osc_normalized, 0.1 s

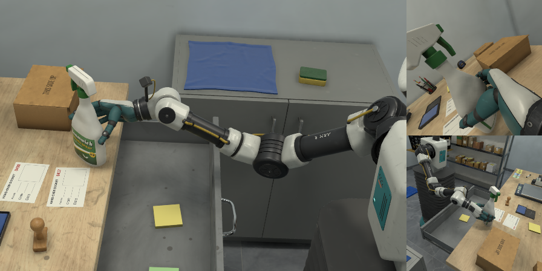R 756 -341 248, 66 67 -34, 72 -70 1, 96, tips 15 -15 122, 21 110 121, 4 101 125, -13 101 121, -27 90 109. Camera 504 745 1154, -4 -77 -64, -100 0 6

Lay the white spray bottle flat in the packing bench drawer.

[0.000, -0.001, 0.000, 0.000, 0.000, 0.000, -0.73, -0.001, 0.054, 0.001, 0.000, -0.031, 0.007, 0.000, -0.023, 0.000, 0.000, -0.014, 0.000, 0.000, 0.000, 0.000]
